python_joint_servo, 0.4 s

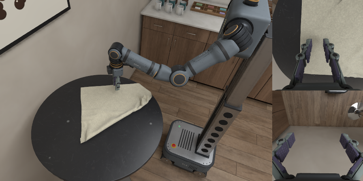R joints 4 143 113 142 -76 14, 402 -338 1417, 0 0 -100, 0 100 0, 106. L joints 39 25 70 19 -109 34, 578 402 1130, 2 2 -100, -68 74 0, 29. Torso joints 942. Camera 223 1088 1908, 22 -65 -73, -93 -38 5
right.servo_j([0.064, 2.499, 1.965, 2.475, -1.320, 0.239])
right.gripper.move(0.106)
left.servo_j([0.682, 0.430, 1.221, 0.340, -1.908, 0.585])
left.gripper.move(0.029)
torso.move(0.942)

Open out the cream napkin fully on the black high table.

right.servo_j([0.062, 2.499, 1.963, 2.475, -1.319, 0.239])
left.servo_j([0.625, 0.433, 1.210, 0.362, -1.865, 0.588])
